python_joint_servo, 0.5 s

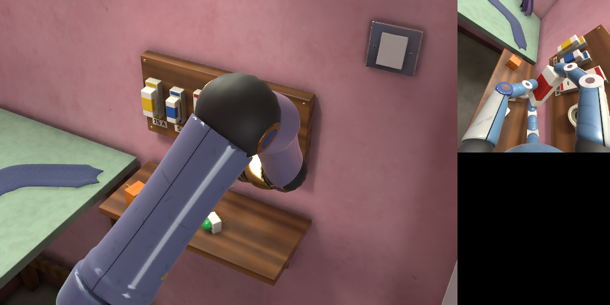R joints 33 39 24 110 70 56 -64, 559 116 991, 28 87 -40, 95 -21 22, 49, tips 0 -1 143, 44 20 147, -43 21 147. Torso joints 530. Camera -210 -335 1672, 72 35 -60, 43 -90 0
arm.servo_j([0.574, 0.677, 0.424, 1.916, 1.214, 0.978, -1.108])
arm.gripper.move(0.049)
arm.move_thumb(0.000, -0.001, 0.143)
arm.move_index(0.044, 0.020, 0.147)
arm.move_middle(-0.043, 0.021, 0.147)
torso.move(0.530)

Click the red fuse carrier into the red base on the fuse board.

arm.servo_j([0.597, 0.914, 0.560, 1.833, 1.512, 1.085, -1.123])
arm.gripper.move(0.034)
arm.move_thumb(0.000, -0.001, 0.142)
arm.move_index(0.029, 0.018, 0.147)
arm.move_middle(-0.028, 0.019, 0.145)
